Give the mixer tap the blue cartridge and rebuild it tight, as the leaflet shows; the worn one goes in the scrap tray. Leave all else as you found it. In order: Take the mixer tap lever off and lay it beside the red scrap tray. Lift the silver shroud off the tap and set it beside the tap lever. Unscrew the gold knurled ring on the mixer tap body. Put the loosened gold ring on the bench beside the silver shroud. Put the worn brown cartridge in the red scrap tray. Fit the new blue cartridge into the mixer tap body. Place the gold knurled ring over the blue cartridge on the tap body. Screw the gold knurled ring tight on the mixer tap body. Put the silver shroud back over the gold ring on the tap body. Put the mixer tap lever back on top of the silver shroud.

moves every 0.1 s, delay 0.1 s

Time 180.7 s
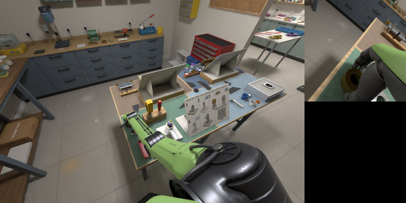C546 R451697376499600500448500585054t515513624i523582625m506583625r490541566e503621300 E467546

Rt500504500i500495500m500495500
Ri500496500m501495500
Rt500504500i500499500m501495500
Rt500499500i500501500m500495500
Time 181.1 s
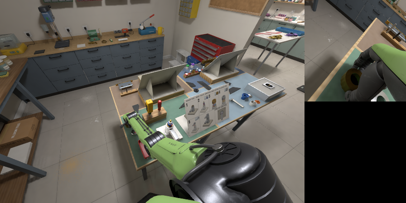C546 R451697376499600500448500585045t515517624i523577625m506576625r490541566e503621300 E467546

Rt501514498i500494499m500494498r500500499
R500500500t503529493i499486498m499487496r500500497
Rt504541486i498480496m499482493
Rr500500497
R500499500t504540486i498478495m500480493r500500497
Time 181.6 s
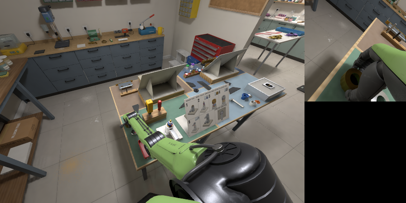C546 R451697376499600500448500585040t515519624i524575625m506574625r490541563e503621300 E467546

R500493501
R501487501r500500497
R501480500t504540485
R501478499r500501497
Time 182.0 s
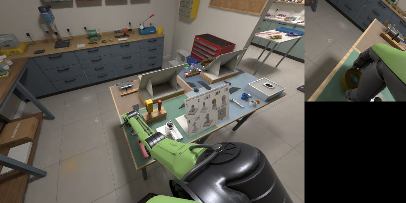C546 R451694376499600500448500585040t515519624i524574625m507574625r490541560e504622299 E467546

R500484499
hold
R500500500t505540485r500501498
hold
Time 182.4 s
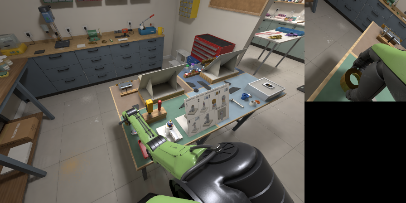C546 R451688376499600500448500585040t514520624i524574625m507574625r490542557e505624297 E467546

hold
hold
R501483499500501500500
R502466498500501501500
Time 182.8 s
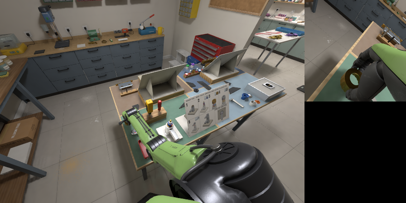C546 R451688376500600500448500585040t514520624i524575625m507574625r490542556e505624297 E467546

R503454498500502501500
R506450498499503501500
R510446499499504500500
R515447497499505500500t506540485r500501500
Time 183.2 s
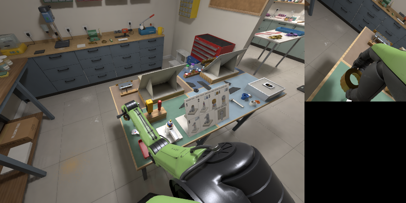C546 R453668376498600500451499587039t514520624i524575625m507574625r490542556e507626294 E467546

R521449496500506500500
R527452494500508500500
R534457493499511500500
R540463492499514500500
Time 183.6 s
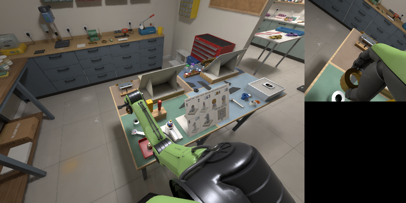C546 R463648373497600500460499592040t515520624i525575625m507574625r490543556e512627295 E467546

R546472490499516500500
R549479488499517500500
R549486488499518500500
R548491489500519500500
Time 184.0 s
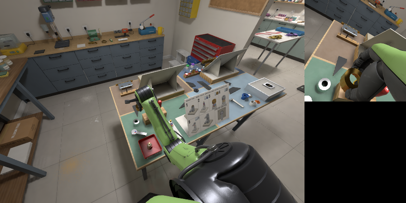C546 R482636369497600500482499598040t515520624i525575625m507574625r490543556e524628296 E467546

R547497490499520499500
R545501491499520499500
R543505491500519500500
R540507491500519500500
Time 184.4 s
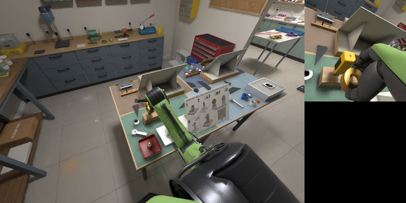C546 R501635364497600501511500599040t516520624i525575625m507574625r490543556e540629295 E467546

R539510491500519499500
R538513492500519499500
R537517492500519499500
R536522492500518500500
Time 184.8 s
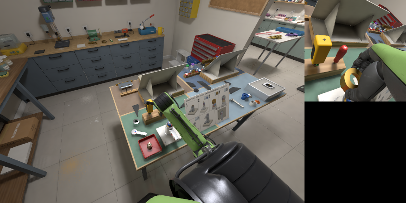C546 R517640360497600502537499593040t516520624i525575625m507574625r490543556e556627292 E467546

R532530493500515500500
R526535495500509500500
R515534497500501500500
R505529498499495500500
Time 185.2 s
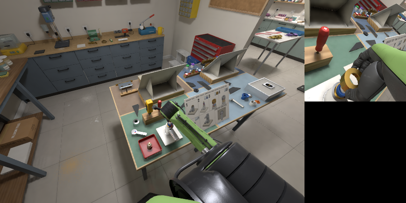C546 R529653358497600502553500585040t516520624i525575625m507574625r490543556e567625286 E467546

R499517499
R499506500500498500500
hold
hold
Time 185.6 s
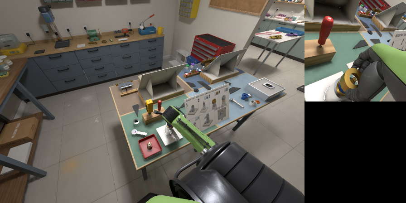C546 R530660358497600502549500587040t516520624i525575625m507574625r490543556e569625282 E467546

R500499499
R501501499501499500500
R501505500501498500500
R501509500500497500500
R500511499500496500500
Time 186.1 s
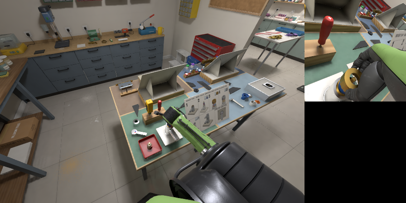C546 R530660358497600502548499588040t516520624i525575625m507574625r490543556e570625281 E467546

R500512499500495500500
R500512500500495500500
R500511500500496500500
hold
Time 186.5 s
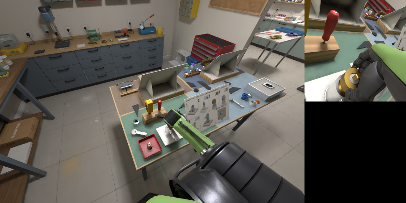C546 R530665357497600502542499591040t516520624i525575625m507574625r490543556e571625279 E467546

hold
R500501500t505540485i497477494
hold
Rt503531491i497483496m499485496
Rt501511498i499494499m500495499
Rt500499500i500501500m500501500
Rt500498500i501502500m500502500
Rt500497500i500503500m500503500
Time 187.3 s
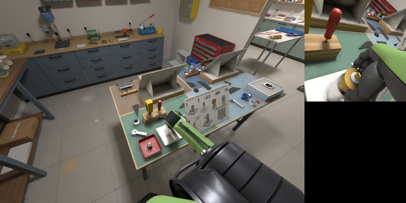C546 R530667358497600502540499592042t516519624i524576626m506575625r490543556e571626278 E467546

Rt500496500i500504500m500504500
Rt500488500i499511500m500511500r500498504
Rt499488500m500511500r500497506
Rt499492500r500498507
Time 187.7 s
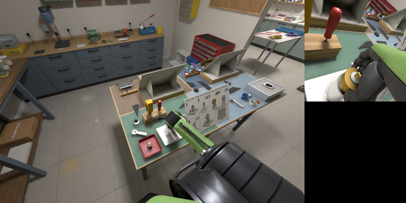C546 R530667357497600502540500592053t516513624i524582626m506580625r490543556e571626278 E467546

Rr500499506
R500500501r500500504
R503498509499502499500r500500503
R505496517498504497500
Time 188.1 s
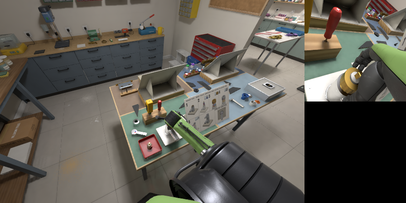C546 R530667358497600502540500592069t515505624i524588626m506588625r490540564e571626278 E467546

R499497519499501498500
R492498517500497499500
R492498518t502507501
R499499519500501500500t501510501
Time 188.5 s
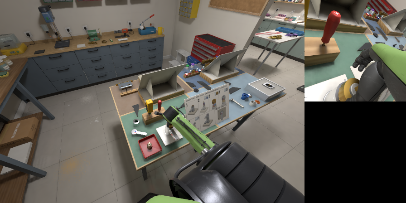C546 R530666364499600500541500591076t514497624i524588626m506588625r490541566e567626284 E467546

R508501517500506500500t498513501
R516502512500509500500t495515501
R521502504500512500500t491515500
R524503495499513499500t489511500
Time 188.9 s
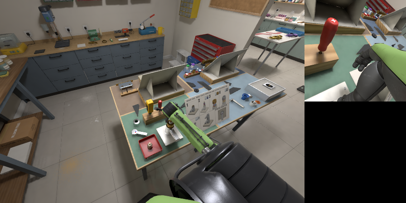C546 R532666370499600501548500588071t524503625i524588626m506588625r490541566e565625288 E467546

R523503487499512499500t487506499
R519504481499510499500t485498500
R509503479500503499500t485490500
R499502479500496499500t488483500
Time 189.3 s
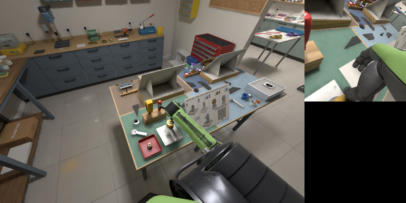C546 R539666368499600501563500578049t518524623i524588626m506588625r490541566e567624287 E467546

R489501483500490499500t494478500
R481500490500485500500t500478500
R478500499500484500500t504484500
R479500506500486500500t508490500
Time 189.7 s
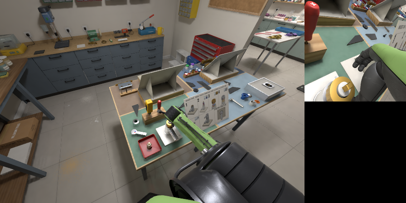C546 R535667362499600500553500585068t502506623i524588626m506588625r490541566e569625283 E467546

R484500512500491500500t510496501
R490500515500495500500t512501501
R498500517500501500500t510505501
R507501517500505500500t506509501
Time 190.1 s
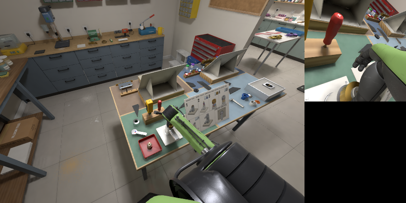C546 R529666366500600500540500592080t513493623i524588626m506588625r490541566e565626285 E467546

R516501512501510500500t501510501
R522501506500513500500t496511501
R526501497500514500500t494510500
R525501490500513499500t491510500
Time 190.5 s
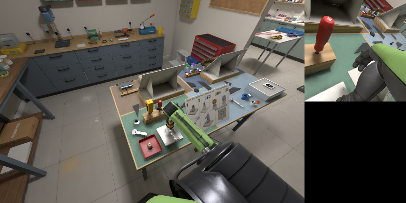C546 R534666370499600500551500586074t528499624i524588626m506588625r490541566e565625288 E467546

R519502483499509499500t485506501
R511502478499504499500t483498501
R501502477499497499500t482489501
R491502480499490499500t480480501
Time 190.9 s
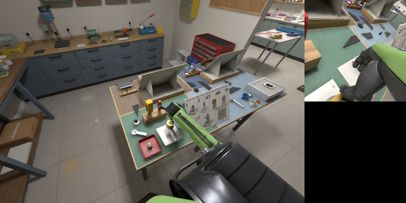C546 R539666367499600501563500578049t526525623i524588626m506588625r490541566e568623286 E467546

R482502487500485500500t486473500
R477501496500484500500t496472500
R477500505500486500500t502482499
R482500511500490500500t506491500
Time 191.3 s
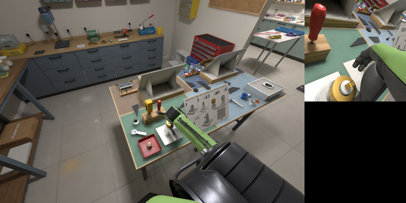C546 R534666363499600500548500588071t501503623i524588626m506588625r490541566e569625283 E467546

R491501514500495500500t509498500
R498500516500500500500t511503501
R506500517500505500500t510509502
R513500516501509500500t505513502
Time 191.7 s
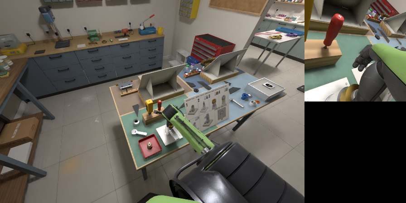C546 R529667367500600500540500591084t512490622i524588626m506588625r490541566e564626286 E467546

R520501510500512500500t498515501
R525502500500513500500t493514500
R525502490500513499500t492510500
R521503482499511499500t488505500
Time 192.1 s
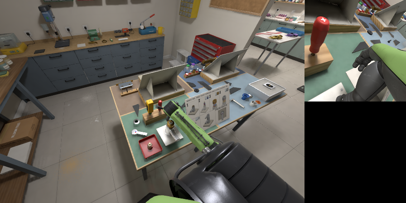C546 R535666371499600501554500584069t528505623i524588626m506588625r490541566e566624288 E467546

R512503478499505499500t486497501
R503503477499498499500t484488501
R493503480499491499500t481480501
R485503484499486499500t485471501
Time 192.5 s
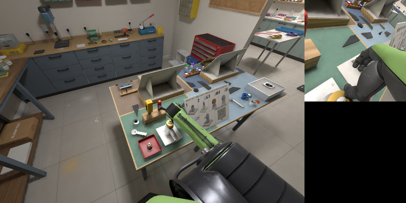C546 R539666365499600501562500579045t519529622i524588626m506588625r490541566e569623286 E467546

R478503493500484500500t495468500
R476501503501485500500t505478499
R481501511500489500500t507489500
R490501515500494500500t509497501
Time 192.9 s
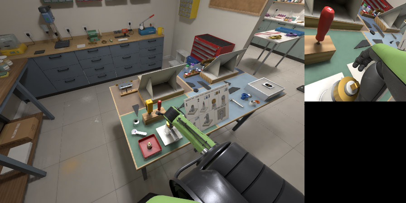C546 R532667363499600500544500590076t503497622i524588626m506588625r490541566e568626283 E467546

R498500516500500500500t509503501
R502499517500503500500t508509501
R497500522500500500500t504513501
R489500523500495500500t499513501
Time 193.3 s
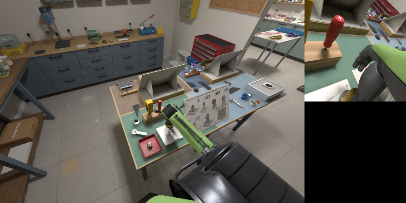C546 R529667369499600500541500591082t517491622i524588626m506588625r490541566e563626287 E467546

R483501505500490500500t497509501
R480500483501488500500t498504501
R488500468501491500500
R498499467500495500500
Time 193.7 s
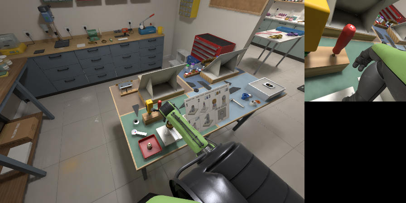C546 R523667370499600500530500595069t516504624i524589626m506588625r490541566e559628286 E467546

R502501479
hold
hold
hold
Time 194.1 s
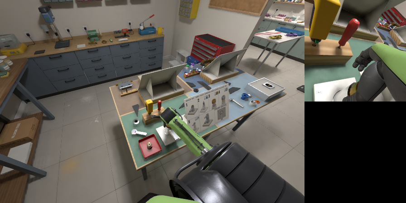C546 R522667362499600500525500597068t515505624i524589626m506588625r490541566e563629281 E467546

hold
hold
R501500499
R500500499
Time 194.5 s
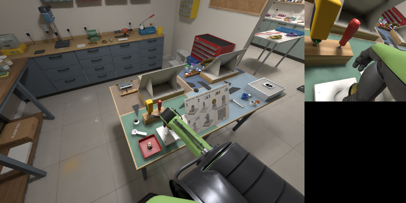C546 R522667362499600500526500597068t515505624i524589626m506588625r490541566e563629281 E467546

hold
hold
R503500497500495497500
R506500495500490494500
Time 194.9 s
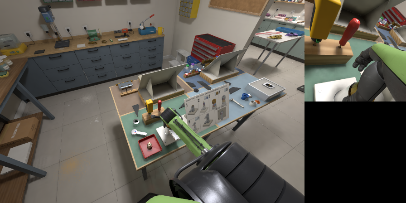C546 R522667362499600500526500597068t515505624i524589626m506588625r490541566e563629281 E467546

R507501494500488492500
R507502494499488491500
R506502494499487491500
R506501495500487492500
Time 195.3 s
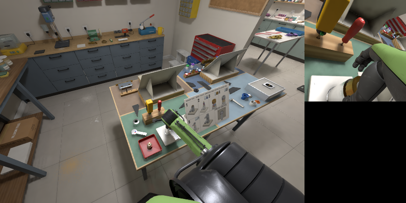C546 R525667360510599500510499599068t515505624i524589626m506588625r490541566e566628279 E467546

R506502494500488492500
R506502495499489492500
R504501496499493495500
hold
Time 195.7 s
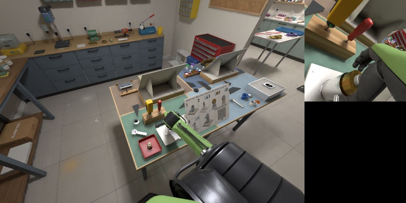C546 R528668358522598502492500600068t515505624i524589626m506588625r490541566e569627277 E467546

hold
Rt500505500i500497500m500496500
Rt500506500i500496500m500495500
Ri500496500m500495500
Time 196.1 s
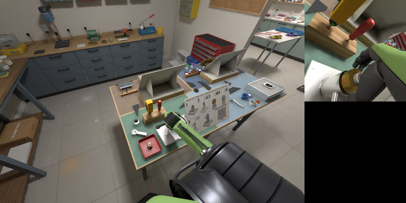C546 R529668357523597502490500599065t515507624i524587626m506586625r490541566e570627277 E467546

R500500500t500505500i500496500m500495500
Rt500504500i500495500m500495500
Rt500504500m500495500
Rt500504500i500495500m500495500
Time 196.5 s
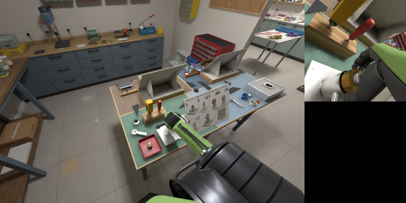C546 R529668357523597502490500600053t515513624i524581626m506580625r490541566e570627277 E467546

Rt500504500i500495500m500495500
Rt500504500i500495500m500499500
Rt500504500i500495500m500501500
Ri500500499
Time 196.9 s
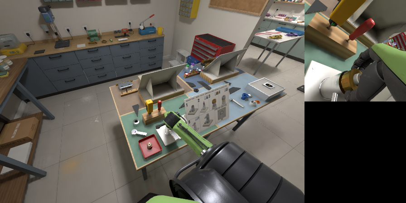C546 R529668357523597502490500600045t515518624i524577626m506578626r490541566e570627277 E467546

Rt500506499i499496499m500495499
Rt501521496i499488498m500487497r500500497
Rt503535489i498479496m499480494
R500500500500501500500t504538487i498478495m499480493r500500497
R500500500500507503500t504539486i498477495m499479493r500500497
R501500500500513507500
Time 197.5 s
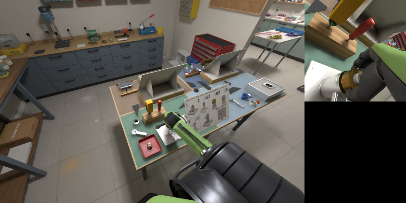C546 R529668357523597502491500600040t515520624i524575625m506576625r490541563e570627277 E467546

R501499500500517508500t505539485i497478494r500500497
R502500500500517508500t507540485r500500497
R502500500501517509500
R503500499502517509500t509540485r500501497
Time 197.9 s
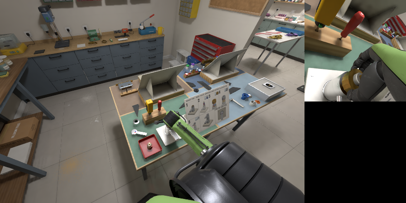C546 R529668358511599499514500599040t511520624i524574625m506576625r490541559e569627278 E467546

R503500499502517509500
R503500499503517510500
R503500498504516511500t512540485r500501499
R503500498505516511500
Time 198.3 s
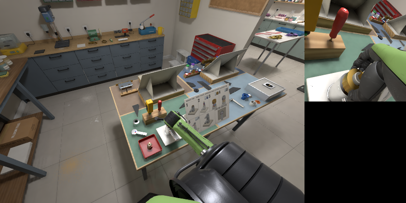C546 R529668358497600502537500593040t509520624i524574625m506576625r490542557e570626278 E467546

R503500498505514511500
R504500497505511511500t515540485m499478493r500501499
R503500497504507507500
R503500498
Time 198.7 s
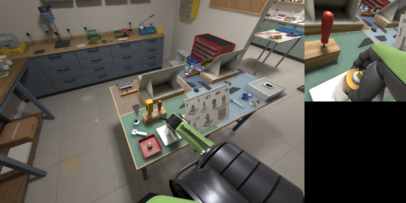C546 R529668357483598511551500586039t510521624i525574625m507577625r490543556e574625275 E467546

Rt515539485i496479494
hold
Rt512530490i497484496m499483495
Rt503511498i499494499m500494499
Rt499499500i500501500m500501500
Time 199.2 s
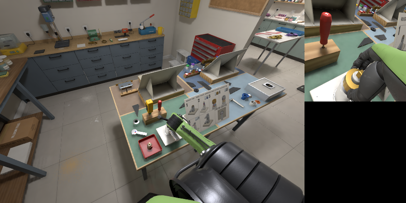C546 R529668357482598511552500585039t512521624i524574625m507577625r490543555e575624275 E467546

Rt499498500i500502500m500502500
Rt499497500i500503500m500503500
Rt499496500i500503500m500503500
Rt502487500i499511500m499511500r500498504
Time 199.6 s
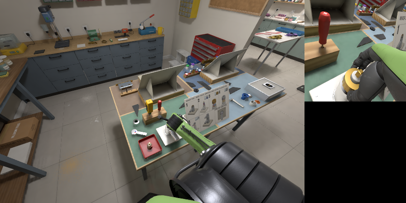C546 R529668357482598511553500585045t511518624i525577626m507580625r490543555e575624275 E467546

Rt503489500i499512499m499509500r500497506
Ri499506500m499504500r500498508
Rt502498500m500498500
R499497500500501500500r500500504
